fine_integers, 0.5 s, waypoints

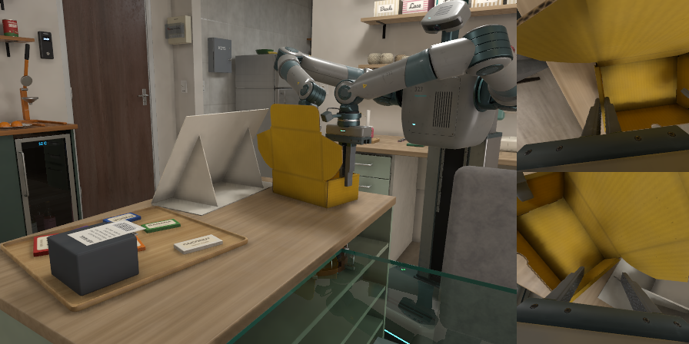R 664 -184 81, 44 0 -90, 71 -61 34, 88. L 620 39 66, 0 0 -100, 8 -100 0, 9. Base. Camera 1508 824 345, -57 -79 -21, -81 59 0
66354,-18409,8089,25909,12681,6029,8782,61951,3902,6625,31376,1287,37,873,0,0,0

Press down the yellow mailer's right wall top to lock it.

66774,-17031,7549,19236,17800,5503,8781,61920,4354,6101,31397,1306,17,0,3,-6,-2
